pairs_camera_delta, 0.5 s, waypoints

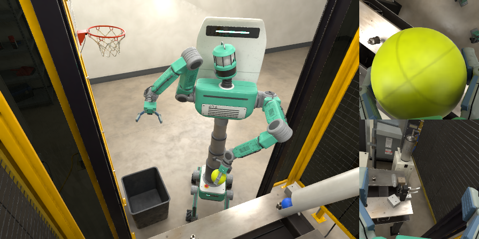R -173 13 1316, 2 78 -62, -99 -6 -11, 116. L 256 399 1567, -31 82 48, 40 -34 85, 103. Base. Camera 1591, 0 -78 -63

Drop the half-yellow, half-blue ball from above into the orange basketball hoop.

R: position x=+2 y=+2 z=-3 rotation rx=+0.2 ry=+0.1 rz=+0.1 | L: position x=+2 y=+2 z=-1 rotation rx=+0.1 ry=+0.0 rz=+0.1 grip=-9 | base forward=-36 left=+35 turn_left=-5.9
